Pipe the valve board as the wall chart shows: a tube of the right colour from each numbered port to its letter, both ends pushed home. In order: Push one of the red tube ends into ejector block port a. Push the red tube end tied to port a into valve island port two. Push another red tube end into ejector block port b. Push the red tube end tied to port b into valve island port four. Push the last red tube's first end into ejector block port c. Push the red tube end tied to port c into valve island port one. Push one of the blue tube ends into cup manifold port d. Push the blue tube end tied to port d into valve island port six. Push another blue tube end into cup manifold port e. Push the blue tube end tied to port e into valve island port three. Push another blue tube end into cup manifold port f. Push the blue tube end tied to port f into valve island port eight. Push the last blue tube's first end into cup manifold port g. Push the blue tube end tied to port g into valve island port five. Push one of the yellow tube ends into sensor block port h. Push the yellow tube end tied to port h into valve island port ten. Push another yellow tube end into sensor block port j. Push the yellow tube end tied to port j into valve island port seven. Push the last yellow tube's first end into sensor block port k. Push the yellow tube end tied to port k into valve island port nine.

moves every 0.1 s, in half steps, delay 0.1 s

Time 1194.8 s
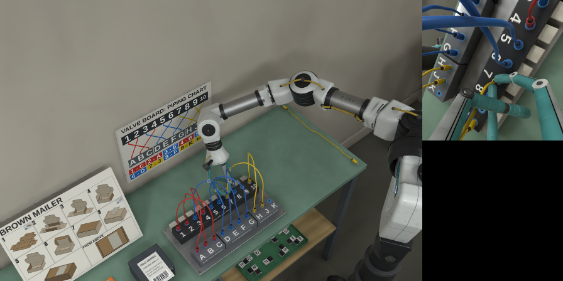C548 R507870519522592468447539576035t500554655i508504700m491503700e575779560

Ri506501499m492501500
Ri511509500m489508500
Ri511511501m490510501
Ri507508501m497507500
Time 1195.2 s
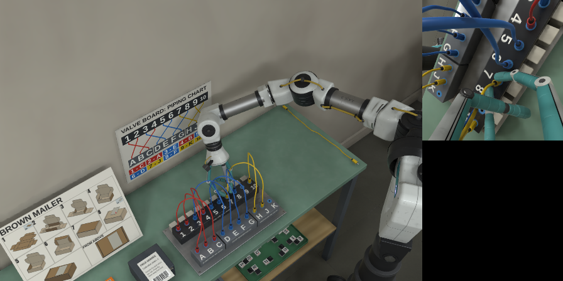C548 R507871518522592468447539576047t500554655i516507699m482505700e575779560

Ri502503501m501504500
Ri500501501
hold
Ri499500500m500501500
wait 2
R493480512504500502500
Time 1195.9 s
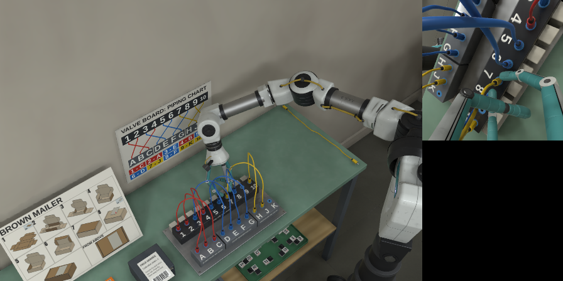C548 R507871518522592468447539576049t500554655i517510700m483510700e575779560

R485460524509500506500
R475430543516500513500
R473414557522502514500
R480418585519510507500
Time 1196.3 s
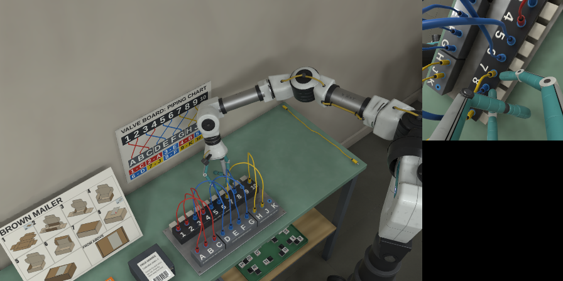C548 R504864524518595473446532578049t500554655i517510700m483510700e576775561

R497436612514518493500
R537464622517536482500e520474523
R575482613526550473500e535468534
R606494588531560467500
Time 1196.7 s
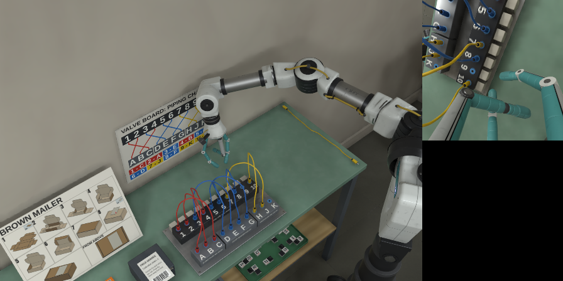C548 R507854545520596482462525589049t500554655i517510700m483510700e580766566

R618500566532566465500
R619504549530568461500
R616508541528568460500
R615508532527568458500
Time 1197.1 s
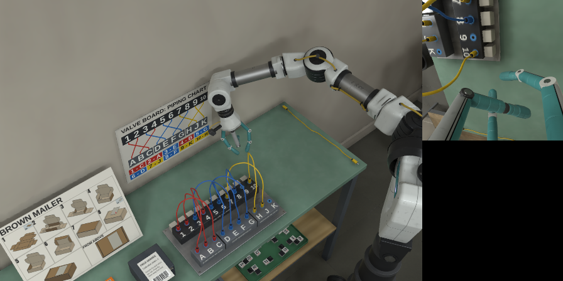C548 R528855556534593488504512599050t500554655i517510700m483510700e589762573

R613508529527568458500
R610508525527568458500
R609510524529568457500e530508521
R608510522529568457500
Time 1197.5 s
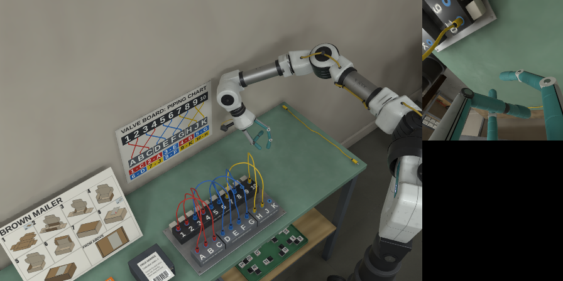C548 R547856561551585485543490590050t500554655i517510700m483510700e595763578

R607512520529568457500
R609512519529570457500
R611514520529570457500
R613514519528572455500e561536534
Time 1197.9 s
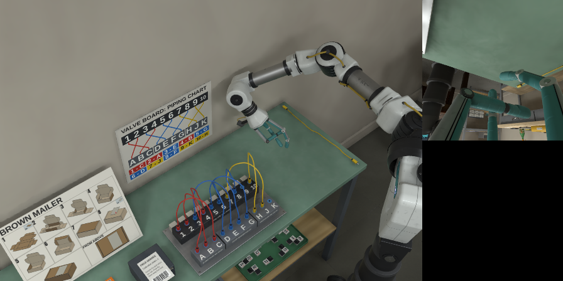C548 R564858564562575476567466567049t500554655i517510700m483510700e600764581

R614516520527572453500e568540534
R617518521525572450500
R621520520525570450500e583542531
R625522518526570449500e596540530
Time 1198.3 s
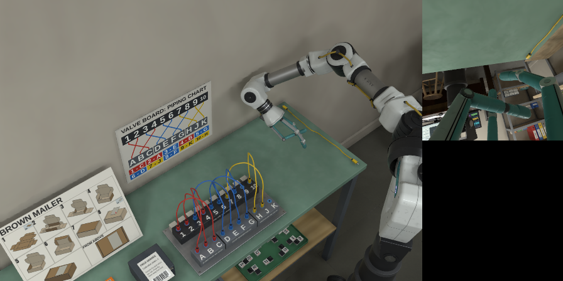C548 R586860567567560457573436524049t500554655i517510700m483510700e615771588

R631524516527568451500e610534528
R640528515530566451500e622534525
R647532515532562455500e629528520
R646538514528554460500e626526513
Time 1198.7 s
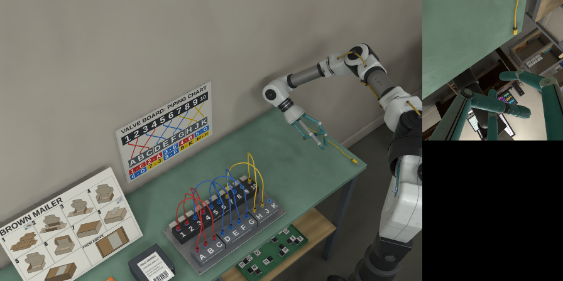C548 R606864569563551442557418490049t500554655i517510700m483510700e630775592

R640542513524544467500e611518505
R625548508518532476500
R607552506513522484500
R583556502508512490500e540522495
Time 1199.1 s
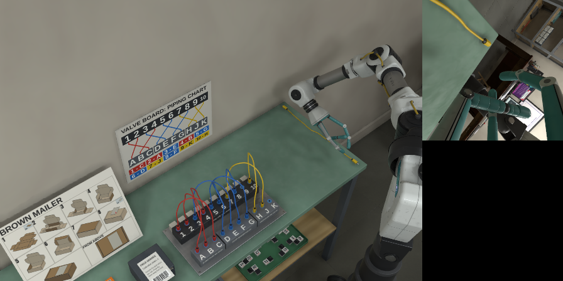C548 R628872570557548433535413467049t500554655i517510700m483510700e651778594

R560556501504506495500e512524497
R543550500
R531538499
R519524499
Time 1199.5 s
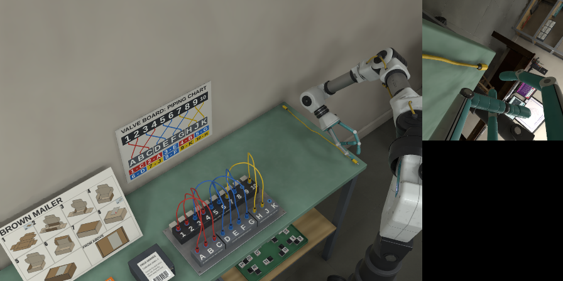C548 R639881571556548432531412463049t500554655i517510700m483510700e656781593

hold
hold
hold
hold
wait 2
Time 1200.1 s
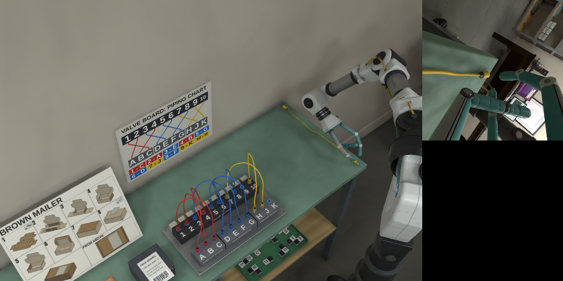C548 R640884571556548432531412463049t500554655i517510700m483510700e656782593

R499496496
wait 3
R502504499500502500500
R501512502502504499500
R501520502
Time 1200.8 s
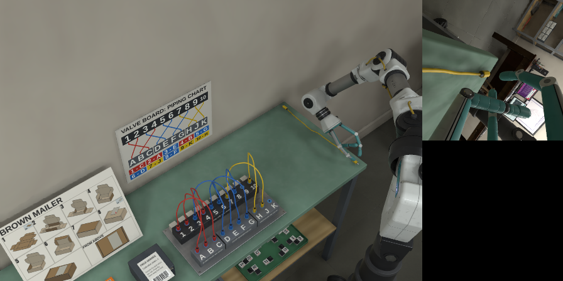C548 R640884571556548432531412463050t500554655i517510700m483510700e655782593

R501524502502504499500
R502522499
R502520499
R501516497
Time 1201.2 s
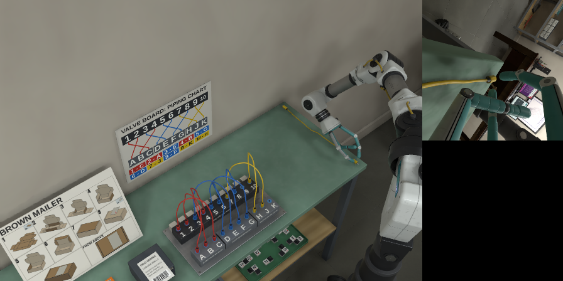C548 R640888572554548431529412462049t500554655i517510700m483510700e653785593

R501512497e493518497
hold
R503502498
hold
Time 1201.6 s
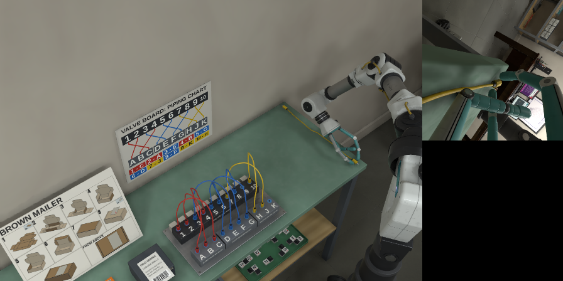C548 R640890572554548431529412462050t500554654i517510700m483510700e652787593

Rt500499500
hold
Rt500499500
Ri495497501m505497501
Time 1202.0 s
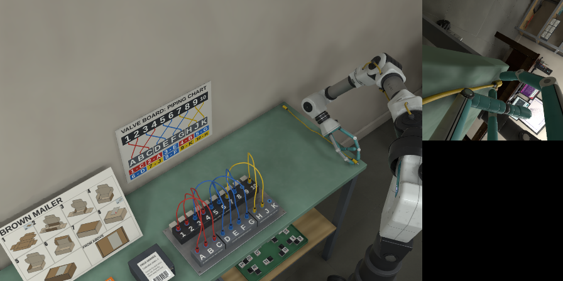C548 R640890572554549431530413461050t500554654i517510700m483510700e653787593

hold
Ri495497500m506497500
Ri493496499m507496499
Ri492495498m508495498
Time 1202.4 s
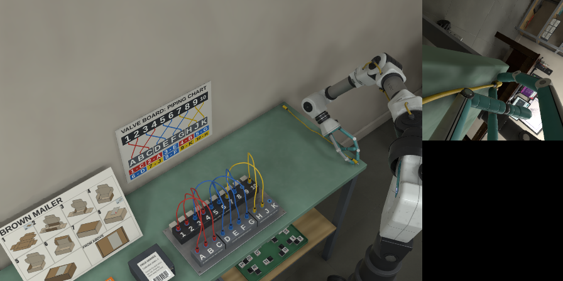C548 R640890572554549432530413461043t500554653i513507701m488508701e653786593

Rm508494498
Ri492494498m509493497
Ri491494497
Ri490494496m509493496
Rm509493496
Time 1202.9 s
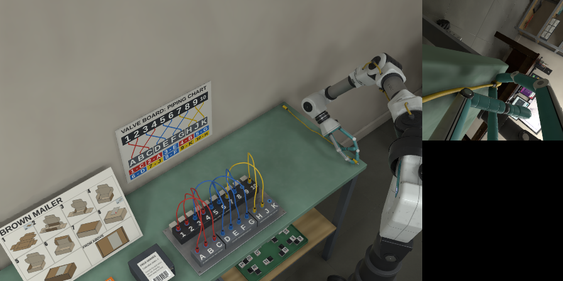C548 R640890572554548431529412462039t500554654i511506701m489506701e653787593

hold
hold
R494484494501500502500m507494497
R483466489
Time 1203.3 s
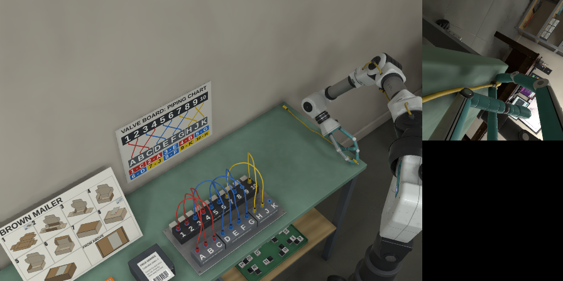C548 R640890572554548431529412462039t500553654i511506700m489506701e653787593

R466444482503500505500i490497497m507496498
R452430474507500507500i492500498m508501498
R432422466513498513500i492499498
R416424457520498516500m509500498
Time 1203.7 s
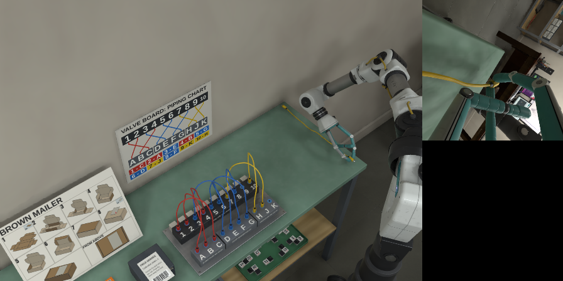C548 R634882569553552433532415459037t500553654i510503700m488503700e656783593

R404430449525498519500
R398438443527498523500
R395444440532496527500
R396450437537496531500
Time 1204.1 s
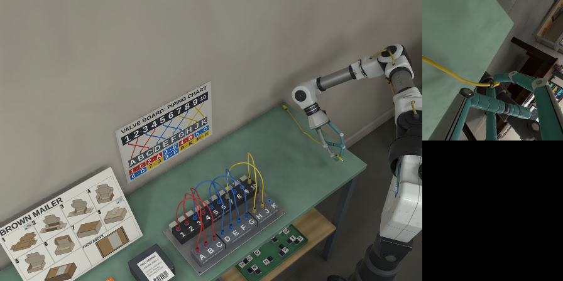C548 R615871561546569444544428447037t500553654i510503700m488503701e660777593

R398456436540496536500
R402460435543498539500
R404464434544498541500
R403466433546498541500
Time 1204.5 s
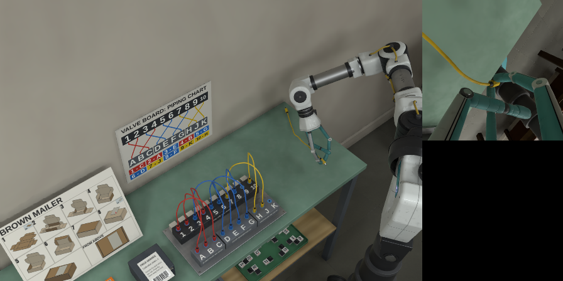C548 R599866553532587462557450434037t500553654i510503700m488503701e659774594

R402468428546496541500e446482505
R401470424546496541500e426482504
R405474422545496542500e406476500
R408476419545496542500e387484493
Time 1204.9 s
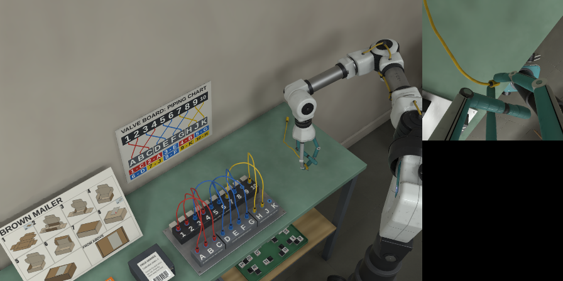C548 R578862541508599492567489426037t500553654i510503700m488503701e645771594

R411478417545498542500e367484485
R413480412544498541500e340484469
R419482400543500536500
R428486392542500530500
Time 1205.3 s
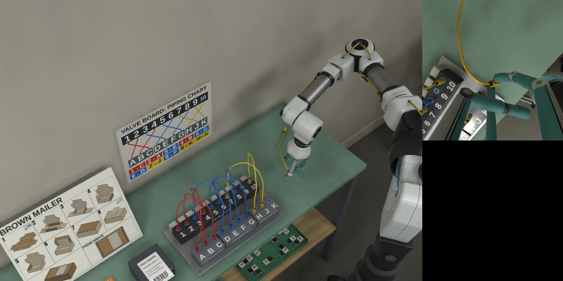C548 R562858529484597518567524429037t500553654i510503700m488503701e617768589

R449492387537502526500
R470504390530502523500e325516388
R479522418519500521500
R477538451507496517500
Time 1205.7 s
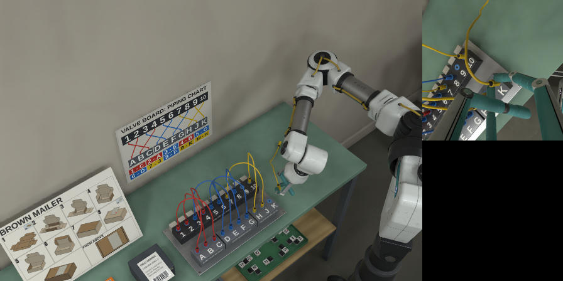C548 R553858512471589536561546435037t500553654i510503700m488503701e585770571

R473546489501496512500
R474546512
R479538519
R484530515
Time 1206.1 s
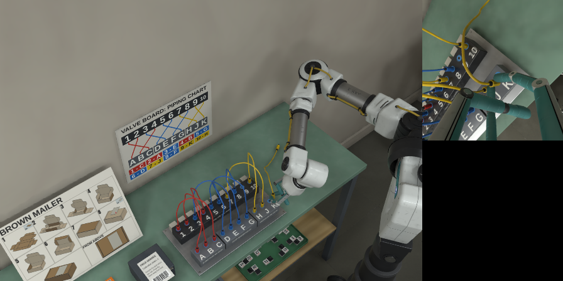C548 R549866512467587535560549436037t500553654i510503700m488503701e584775570

R491516508
R497506502
hold
hold
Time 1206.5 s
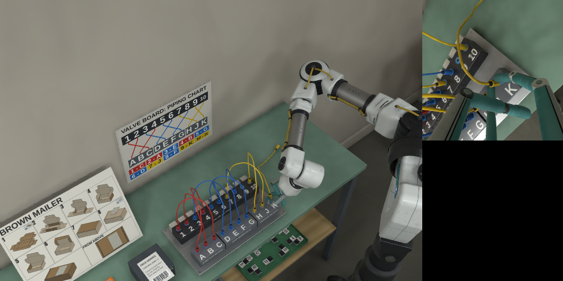C548 R547868514466587535560549437037t500553654i510503700m488503701e585776570

R501498497
hold
hold
hold
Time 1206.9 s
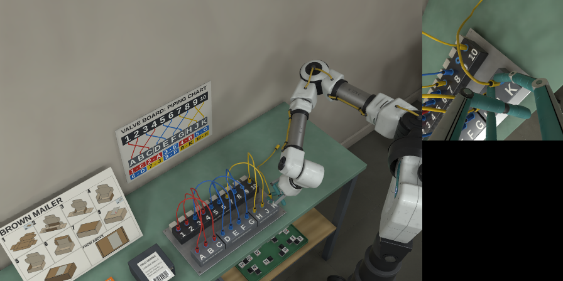C548 R547868514466587535560549437037t500553654i510503700m488503701e585776570

hold
R502500496503500505500
R504504495507500510500
R506506494509500513500
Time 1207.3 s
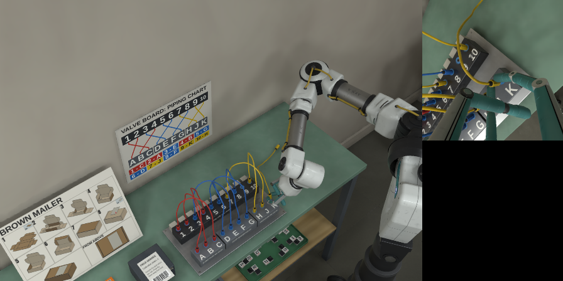C548 R547869514465587536559550437037t500553654i510503700m488503701e585776570

R506506494510500515500e484510487
R505506497510500515500e483510482
R505506497510500515500
R503506498
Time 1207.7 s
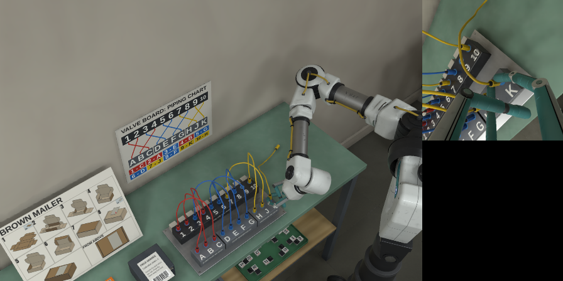C548 R547870513458581540555558440037t500553654i510503700m488503701e582778567

R502508496
R501508497
R501508497
R501506497
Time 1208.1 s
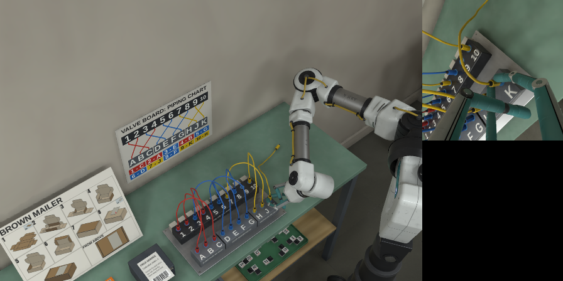C548 R547871513456579542553561441037t500553654i510503700m488503701e580780565

hold
hold
R502500499
hold
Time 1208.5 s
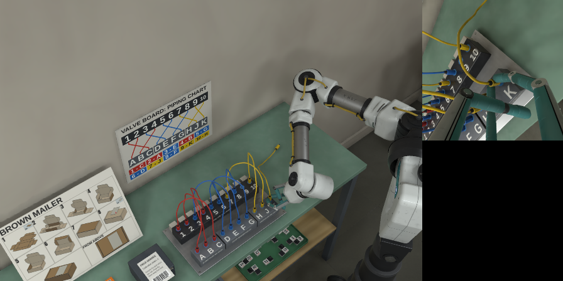C548 R547872513456579542553561441036t500553654i509502700m489503700e580781565

hold
hold
hold
R501498497i492499497
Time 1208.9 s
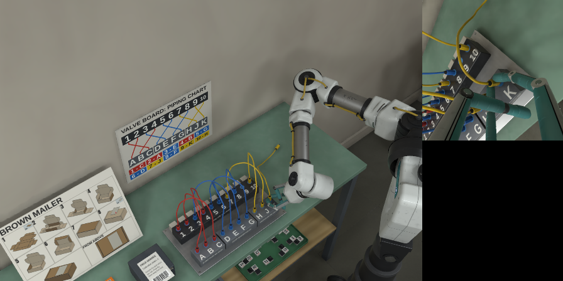C548 R547872514456579542553561441037t500553654i510501700m488503701e580781565

R499498496i491498497
Ri491497497
Rm508498498
Rm508497498
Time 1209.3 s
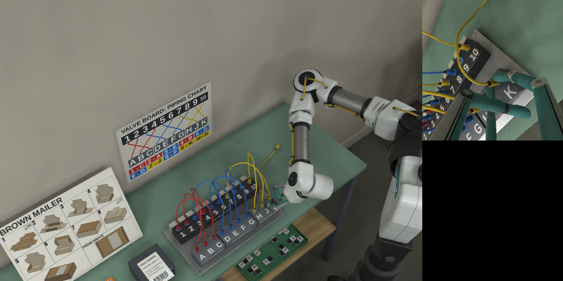C548 R547872513456579542553561441037t500553654i510501699m489503701e580781565

Rm508496497
hold
hold
Ri493506500m510503498
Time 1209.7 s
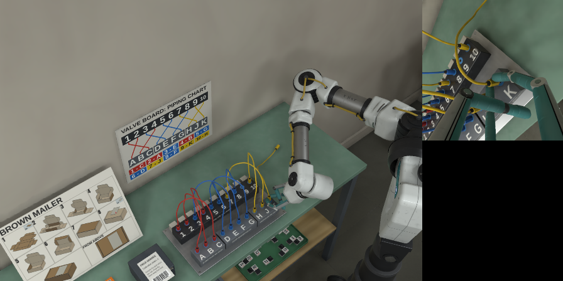C548 R547872513456579542553561441037t500553654i509500699m488501701e580781565

Ri489509500m516505497
Ri488508500m520504495
Ri484506497m522503494
Ri479503494m522500493
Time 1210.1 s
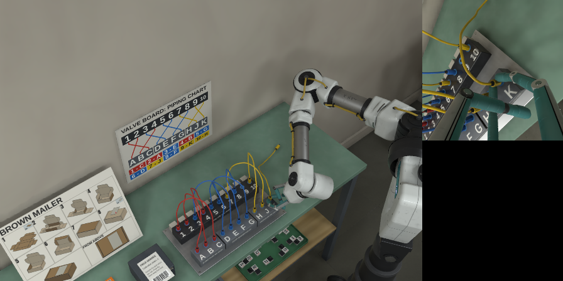C548 R547872513456579542553561441038t500553654i512505702m492507701e580781565

Ri477502493m520498493
hold
hold
hold
R501504497
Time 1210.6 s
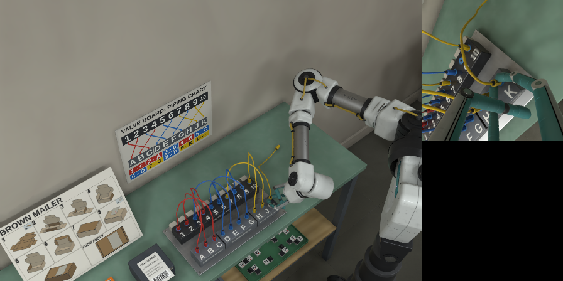C548 R547872513456579542553561441038t500553654i512505702m492507701e580781565

hold
hold
R501504497
hold
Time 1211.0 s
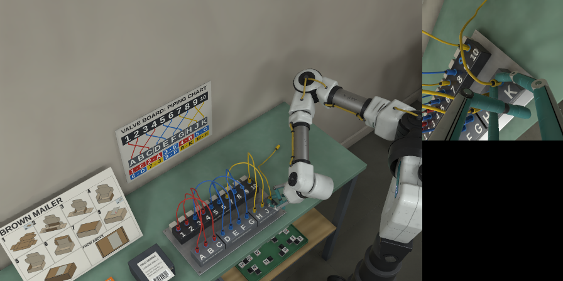C548 R547872513456579542553561441038t500553654i511505702m492507701e580781565

hold
R499504498
R499506498
hold
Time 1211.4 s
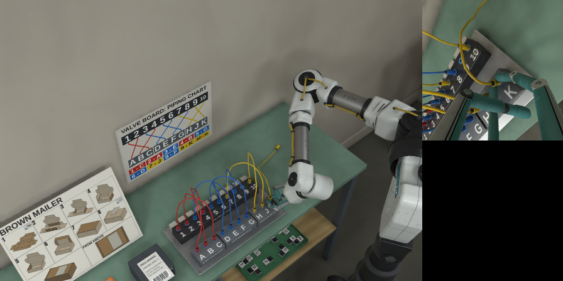C548 R547872513456579542553561441038t500553654i511505702m492507701e580781565

hold
R502504499
hold
hold
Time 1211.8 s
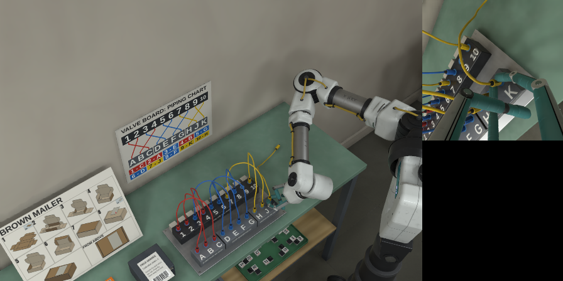C548 R547872513456579542553561441038t500553654i511504702m491507701e580781565

Ri507504500m493504500
Ri509505500m491506500
Ri509505500m491506500
Ri505503500m495502500
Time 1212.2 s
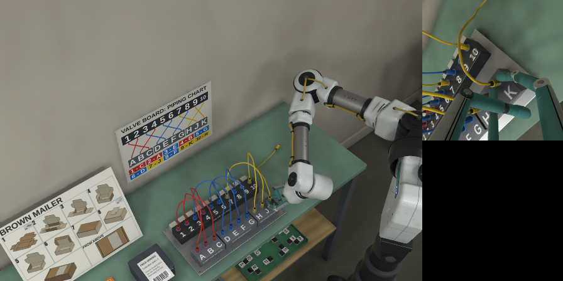C548 R547873513456579542553561441044t500553654i515507701m487510701e580781565

Ri498500499m501498499
Ri496499498
Rm502497499
Ri498500499
